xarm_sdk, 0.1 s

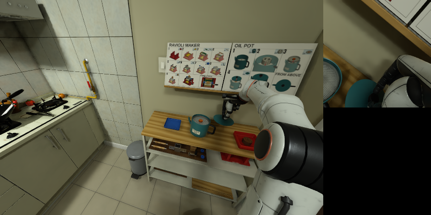R 719 -152 966, 1 0 -100, 100 -3 1, 9, tips 21 45 176, 22 86 178, 9 64 90, -14 60 80, -31 59 72. Camera 30 172 1419, 83 16 -53, 19 -98 0
arm.set_servo_cartesian([719.0, -151.5, 965.8, 179.3, -0.3, 88.1])
arm.set_gripper_position(55)
arm.move_thumb(21.4, 44.7, 176.3)
arm.move_index(22.0, 86.0, 177.9)
arm.move_middle(9.4, 63.7, 89.5)
arm.move_ring(-14.1, 59.5, 80.1)
arm.move_little(-31.2, 59.2, 72.5)

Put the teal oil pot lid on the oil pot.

arm.set_servo_cartesian([702.8, -121.1, 983.7, 180.4, -0.6, 88.6])
arm.set_gripper_position(0)
arm.move_thumb(22.6, 59.9, 172.3)
arm.move_index(24.2, 71.5, 173.4)
arm.move_middle(9.3, 63.9, 89.2)
arm.move_ring(-15.1, 61.5, 79.1)
arm.move_little(-30.7, 59.3, 72.3)
